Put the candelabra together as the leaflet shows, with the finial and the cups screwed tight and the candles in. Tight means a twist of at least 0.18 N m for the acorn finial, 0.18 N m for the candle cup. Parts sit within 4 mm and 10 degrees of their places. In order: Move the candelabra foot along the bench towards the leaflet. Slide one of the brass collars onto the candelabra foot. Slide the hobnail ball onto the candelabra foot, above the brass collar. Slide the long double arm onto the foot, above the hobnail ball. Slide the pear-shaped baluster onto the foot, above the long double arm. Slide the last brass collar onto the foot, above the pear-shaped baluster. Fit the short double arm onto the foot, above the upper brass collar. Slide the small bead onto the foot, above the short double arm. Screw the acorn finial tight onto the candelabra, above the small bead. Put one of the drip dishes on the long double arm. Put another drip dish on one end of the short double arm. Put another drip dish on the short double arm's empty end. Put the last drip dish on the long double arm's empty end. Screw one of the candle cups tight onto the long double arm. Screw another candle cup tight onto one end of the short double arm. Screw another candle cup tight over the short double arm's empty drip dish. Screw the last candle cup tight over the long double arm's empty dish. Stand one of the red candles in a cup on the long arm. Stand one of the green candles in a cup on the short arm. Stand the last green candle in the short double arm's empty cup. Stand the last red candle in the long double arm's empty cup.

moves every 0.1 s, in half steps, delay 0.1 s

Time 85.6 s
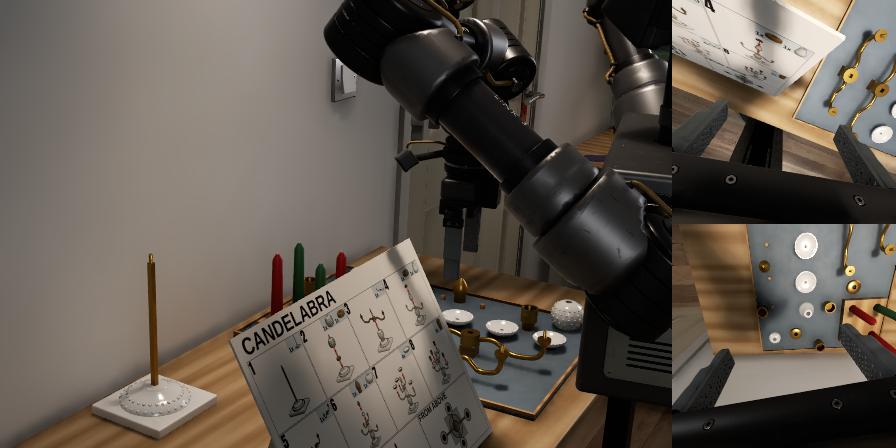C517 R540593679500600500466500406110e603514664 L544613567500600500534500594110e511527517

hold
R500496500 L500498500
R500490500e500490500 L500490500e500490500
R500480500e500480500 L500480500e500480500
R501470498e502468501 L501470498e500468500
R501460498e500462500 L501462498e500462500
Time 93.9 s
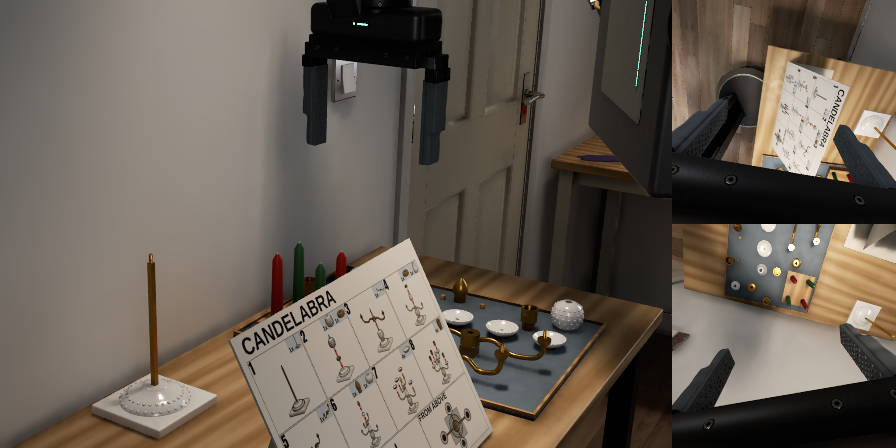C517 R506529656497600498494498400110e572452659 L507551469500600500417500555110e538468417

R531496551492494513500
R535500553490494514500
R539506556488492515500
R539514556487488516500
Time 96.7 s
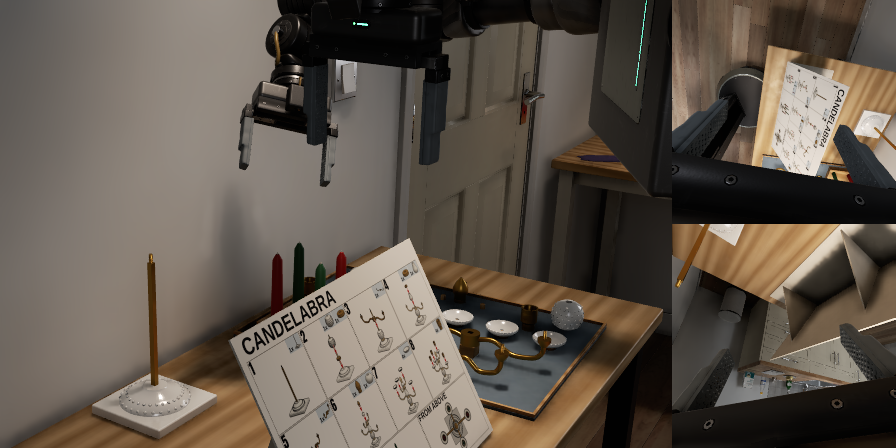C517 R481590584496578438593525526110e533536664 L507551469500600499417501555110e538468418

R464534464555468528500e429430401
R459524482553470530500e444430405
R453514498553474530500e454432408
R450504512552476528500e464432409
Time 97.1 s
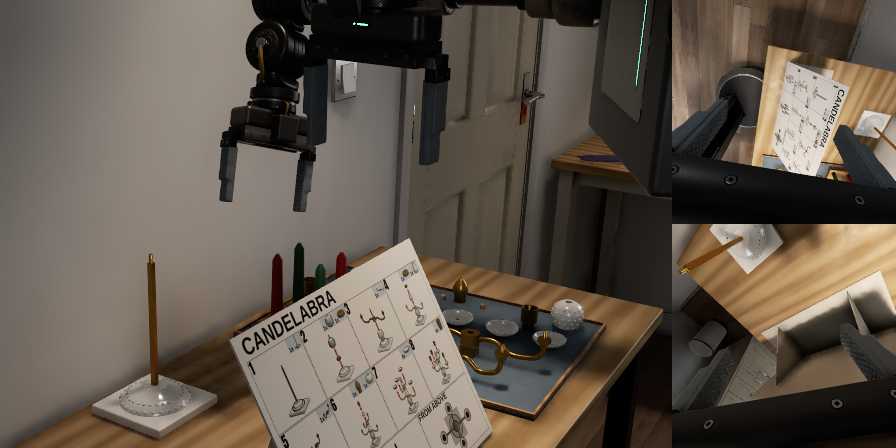C517 R474598576491595469579526556110e518523644 L507551469500600500417501555110e538468418

R447494521550478529500e472436415
R444482528548482528500e482440426
R446476531544484526500e489444433
R447468533541488526500e493448435
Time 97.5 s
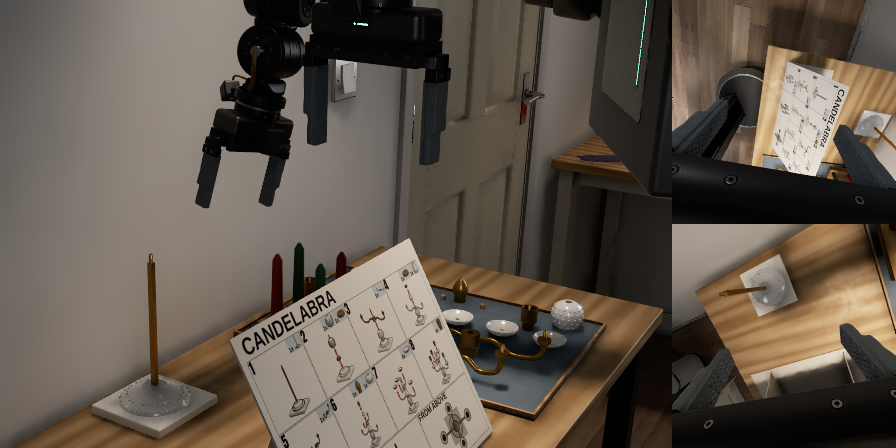C517 R463597579475597500564517575110e512511627 L507551469500600500417500555110e538467418

R453466531535490525500e497456445
R457464529532492522500e500462452
R463466524527492518500e501470461
R468468521522494514500e501478468
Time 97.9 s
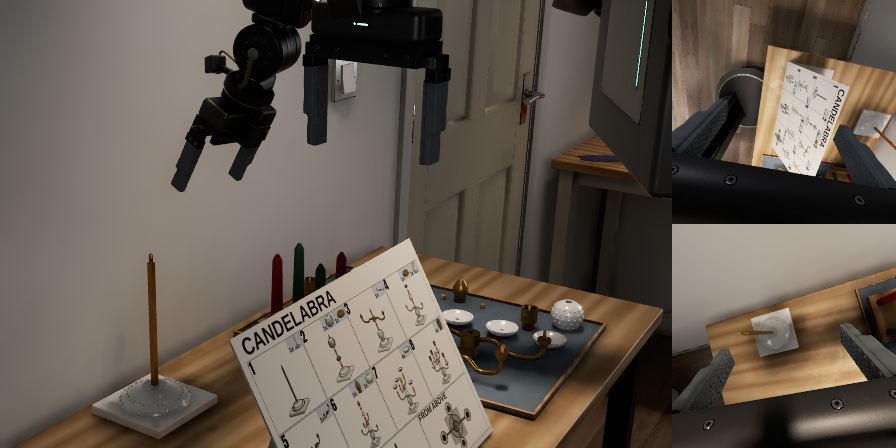C517 R453590585459589521556507583110e512501616 L507551469500600500417500555110e538468418

R477474515517496511500e501484476
R483482511513498508500e501488480
R492490506
hold
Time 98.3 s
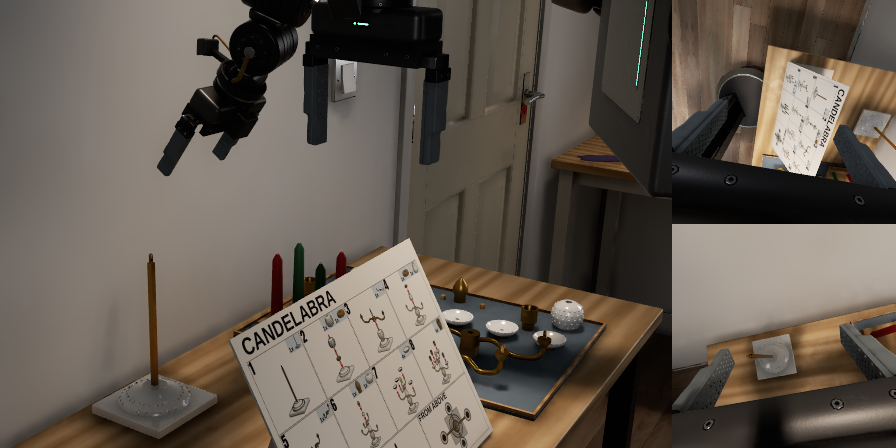C517 R448585589451582530553501585110e512498611 L507551469500600500417500555110e538468418

hold
hold
R493508493501486502484
R483516485502468503460
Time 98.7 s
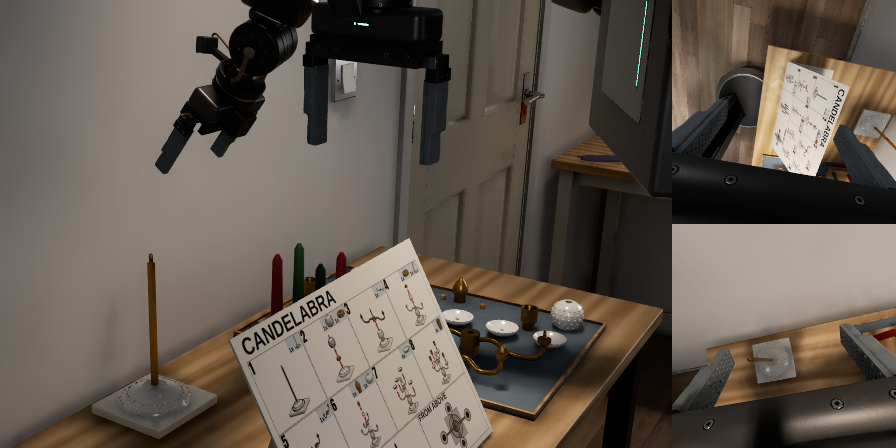C517 R447585589450581531552500585110e512497610 L507551469500600500417500555110e538468417

R475530473502444506460
R471540467502424506460e506534582
R470548465501408509460
R470548465498398511460
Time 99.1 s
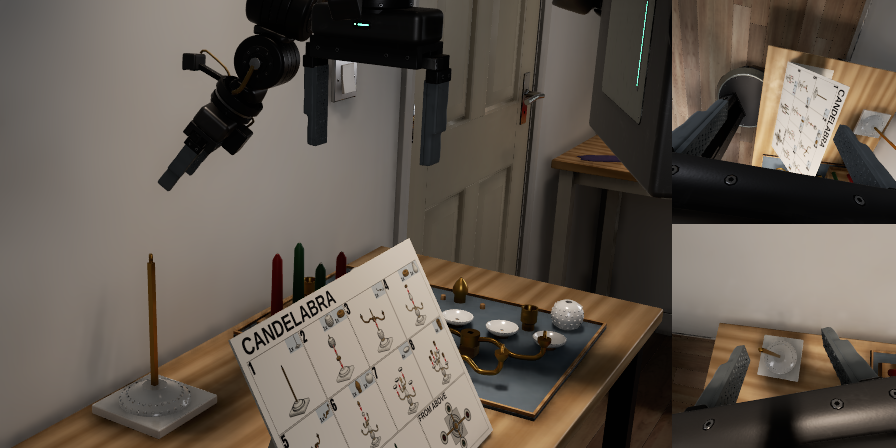C517 R442591583439579509513499599068e512501618 L507551469500600500417500555110e538468417

R475546462495394511500e519560593
R478546459493394512500e519584579
R480548458492398510500e508594545
R483548461492408510500e498588504
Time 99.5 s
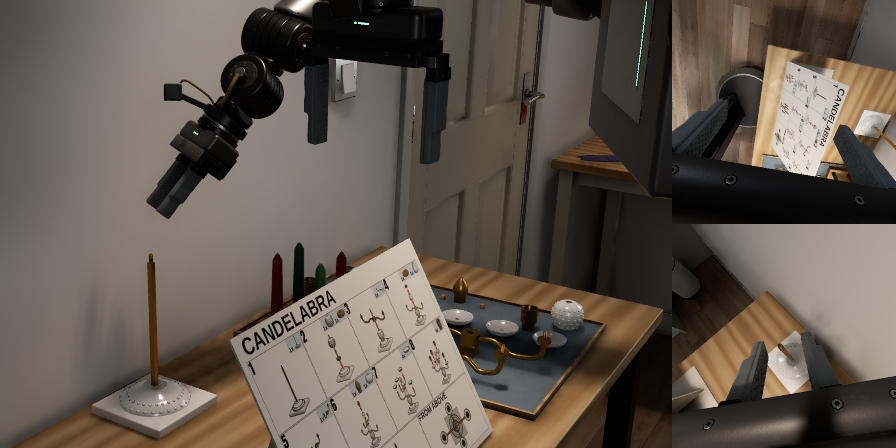C517 R437601575444575464446500584036e515513635 L507551469500600500417500555110e538468417

R486540468493430507500e494572480
R492538477495454503500e492560469
R494520487497478502500
hold
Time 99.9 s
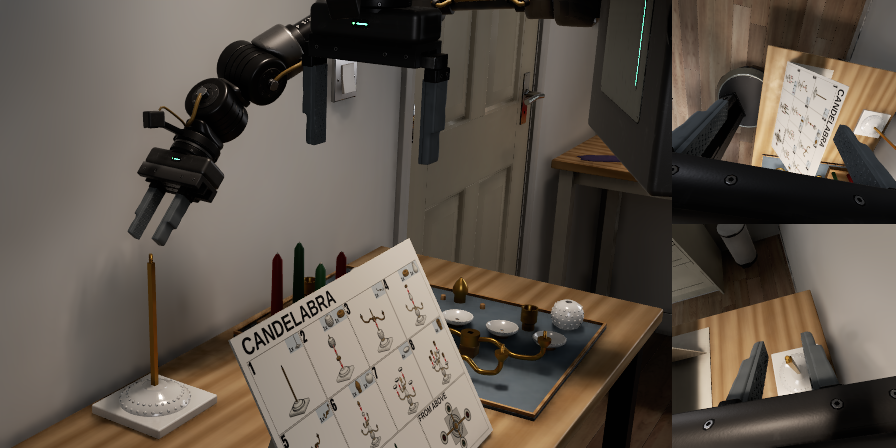C517 R434609570462571441416500554036e514528633 L507551469500600500417501555110e538467417

hold
hold
hold
R500518500
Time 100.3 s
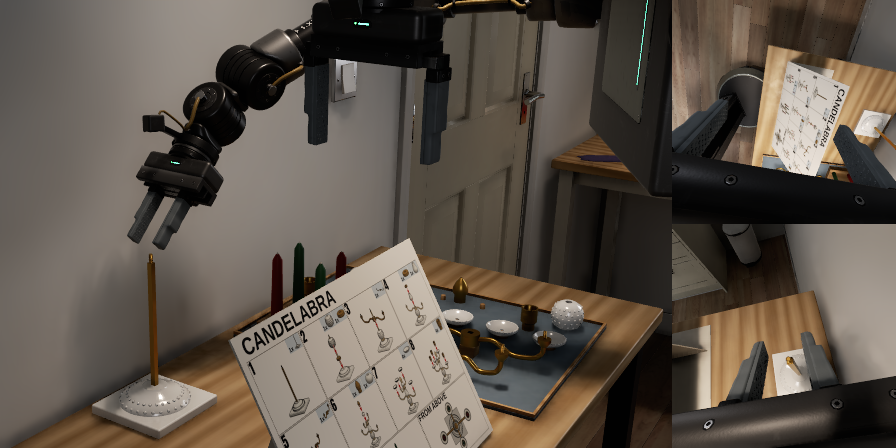C517 R435609569463571440415500553036e514530632 L507551469500600500417500555110e538468417

R501538502
R503556501
R502558499
R502552499
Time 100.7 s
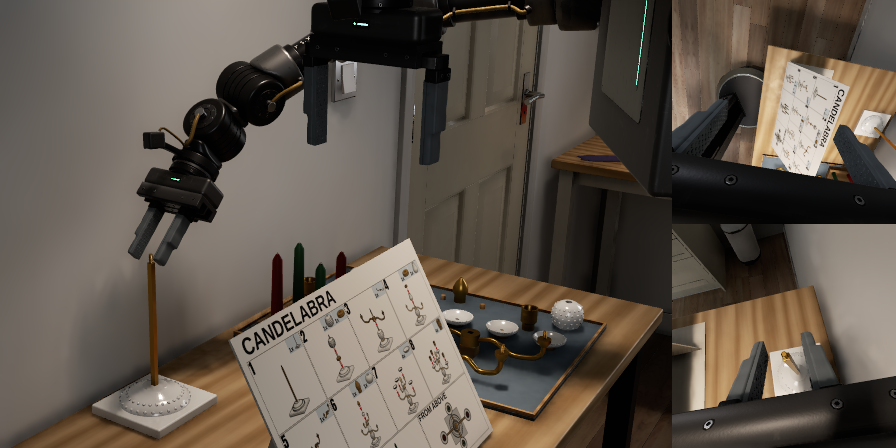C517 R435617570463571440415500553036e514534631 L507551469500600500417500555110e538468417

R500540500
R500530500
R500524500
R498510501
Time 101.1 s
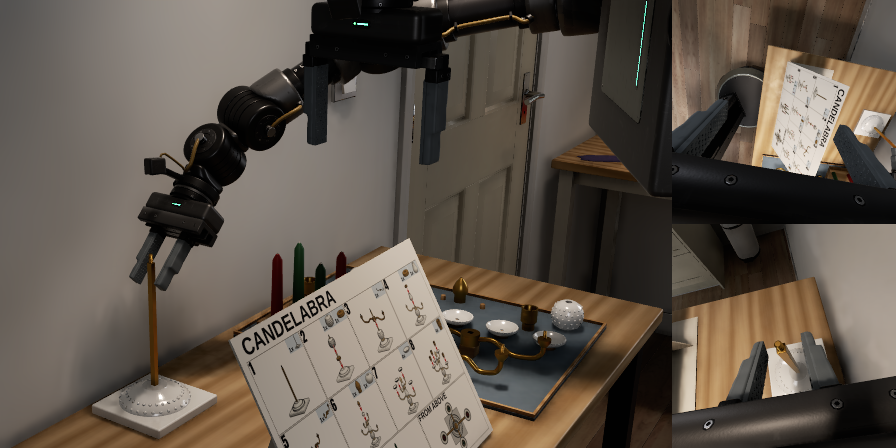C517 R435625569463571440415500553036e514542627 L507551469500600500417500555110e538468417

R501504502
hold
R501500502500500500464
hold
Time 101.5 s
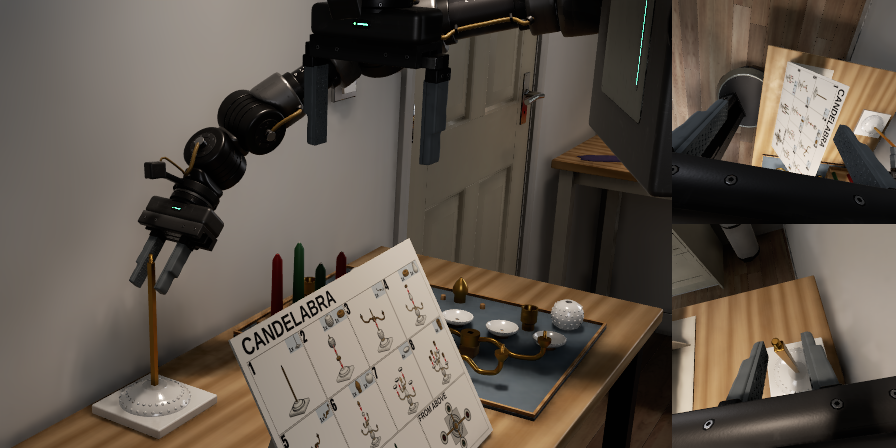C517 R435626570463571440415500553036e514543626 L507551469500600500417500555110e538468417

hold
hold
hold
hold
R500490500
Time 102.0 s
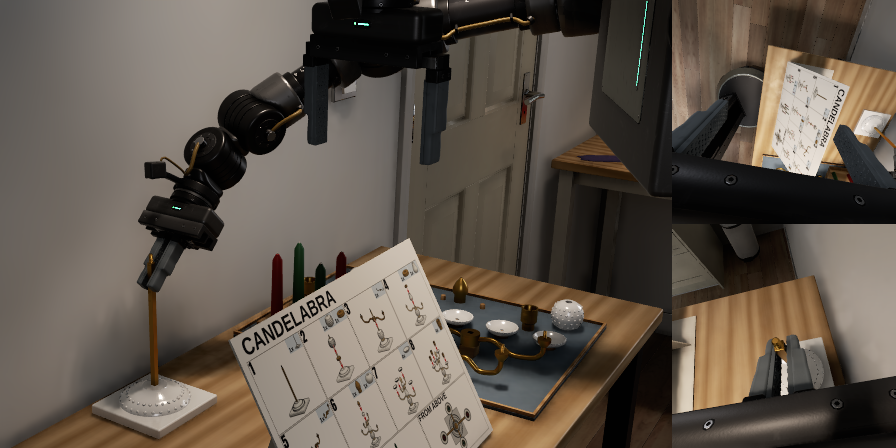C517 R435626570463571440415500553008e514543626 L507551469500600500417500555110e538468417

R500474500
R500464500
R500464500
hold
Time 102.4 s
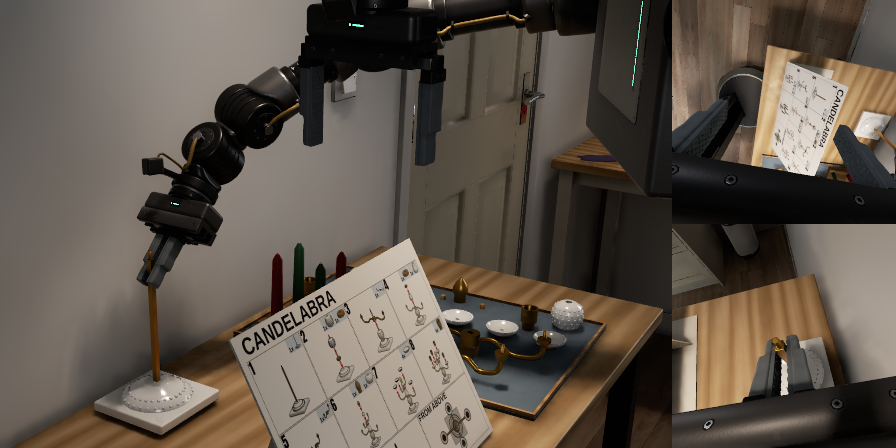C517 R434624570464572441415501553008e514541627 L506551469501600500417501555110e538468417

R506478501
hold
hold
R521490506
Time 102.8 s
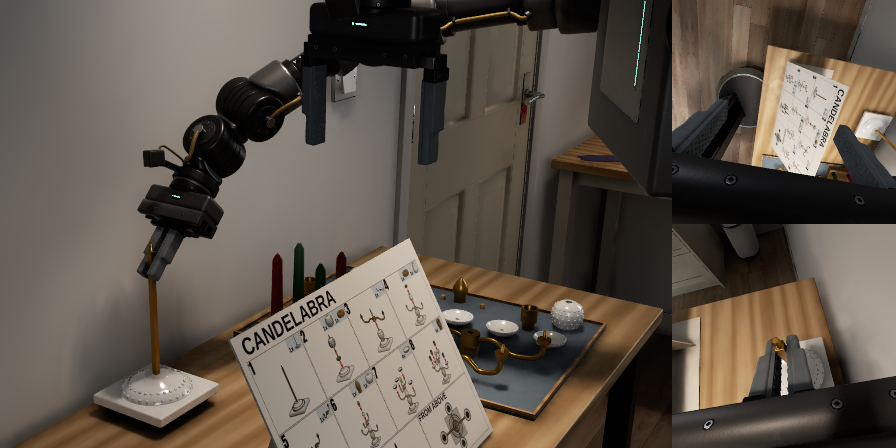C517 R435622570464572441415500553008e514539628 L506551469500600500417501555110e538468417

R545490513497500502500
R571490525
R586488529
R592490530
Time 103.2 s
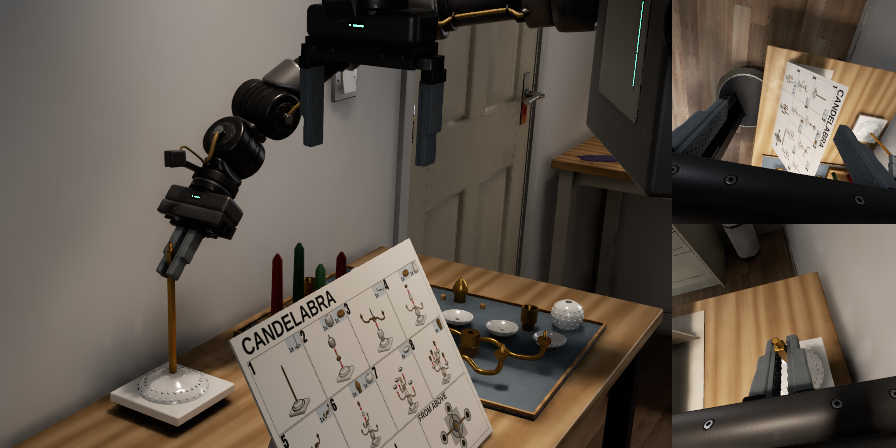C517 R443622573462571440415499553008e516537637 L506551469501600500417501555110e538468417

R592494530e541492581
R588494528e543498575
R585496527
R584494526
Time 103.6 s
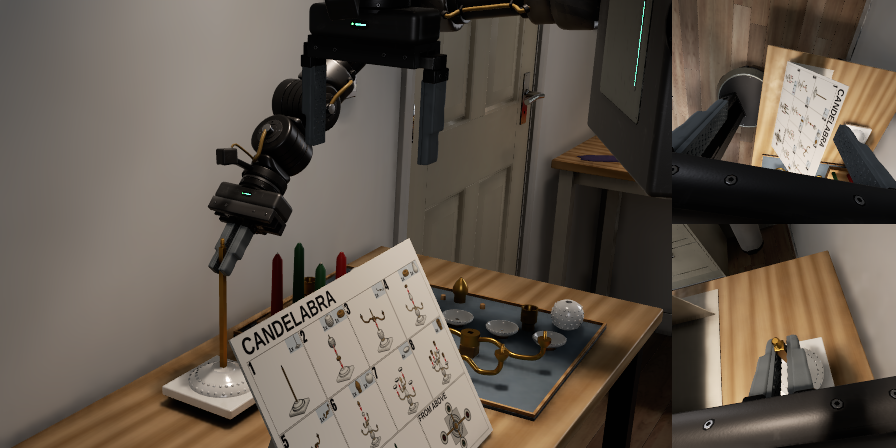C517 R461623579462571441415499553008e524534652 L506551469501600500417501555110e538468417

R583494527
R574498525
R560502518
R536506507e523522521
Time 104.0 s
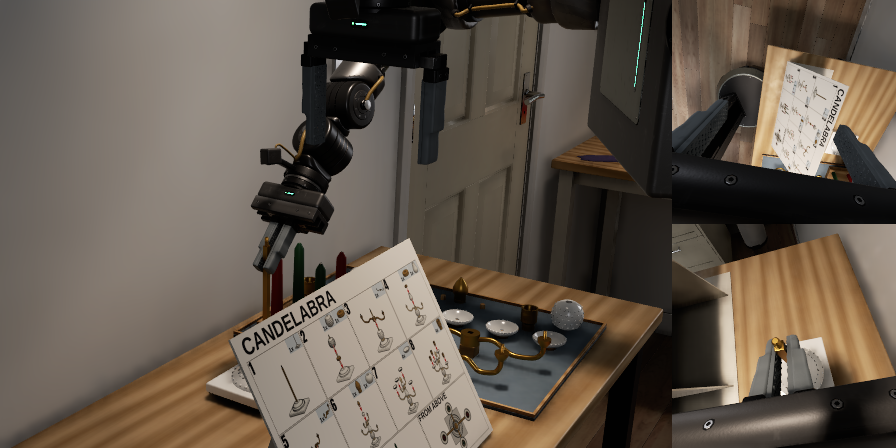C517 R476624584463571440415500553008e532534663 L507551469500600500417501555110e538468417

R518508502e518528512
R507504500
hold
hold
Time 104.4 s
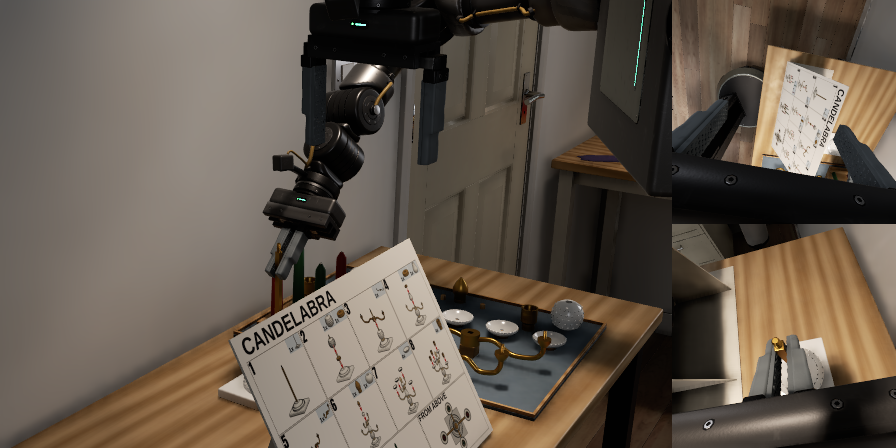C517 R479626585463571440415500553008e535538666 L506551469500600500417501555110e538468417

hold
hold
R503502501500500500528
hold
hold
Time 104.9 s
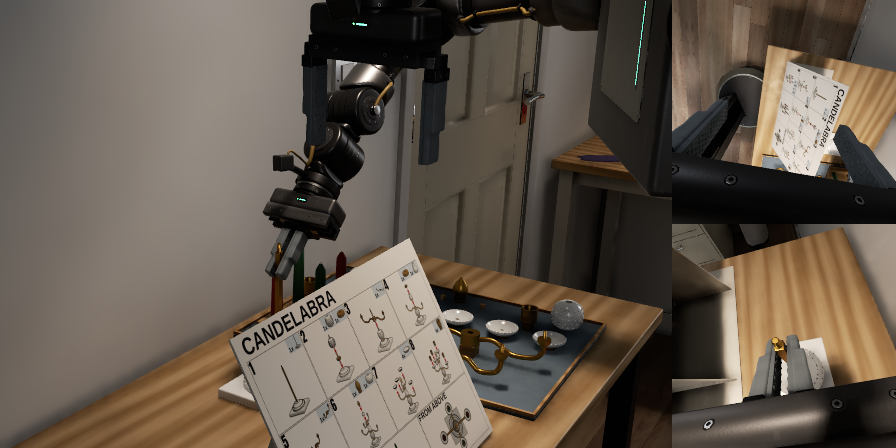C517 R479626585463571440415500553008e535538666 L507551469500600500417501555110e538468417

hold
hold
hold
R504498502
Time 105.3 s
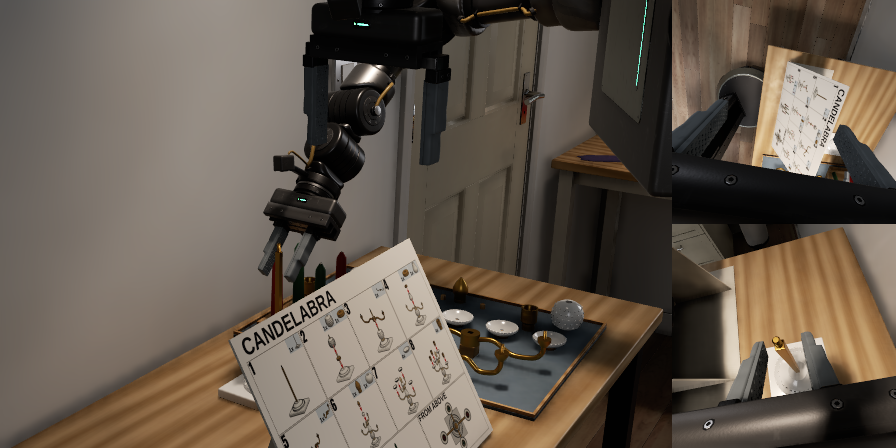C517 R479626585463571440415500553036e536538666 L507551469500600500417500555110e538468417

R513488516
R522478533
R531476551500502500500
R540480564500506500504
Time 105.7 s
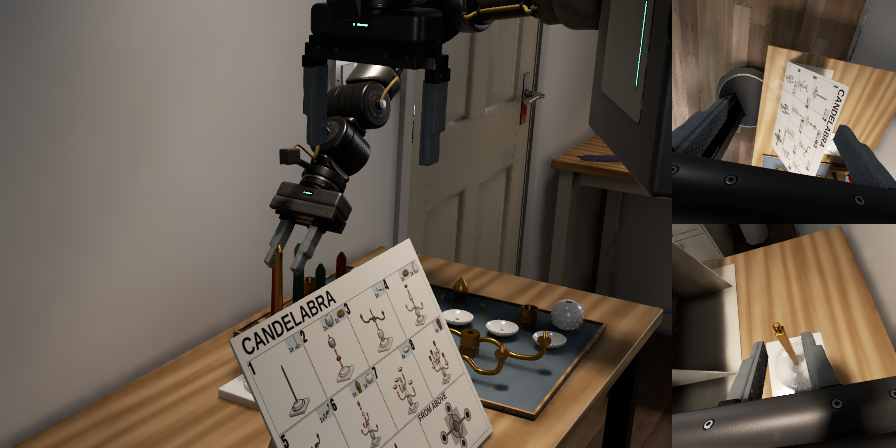C517 R482624589462571440415500553036e538537669 L507551469500600500417500555110e538468417

R552490590500512500500
R562500612500516500513
R563510628499520498500
R561520632499522498504
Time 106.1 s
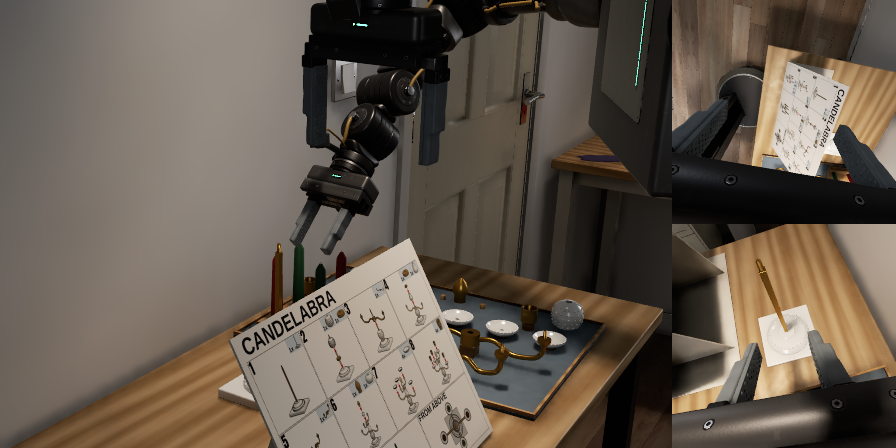C517 R492622608457571444420500560049e553534681 L507551469500600500417501555110e538468417

R553530635500524500500
R546540638500526500500
R538548638500526500500
R534556638500526500500
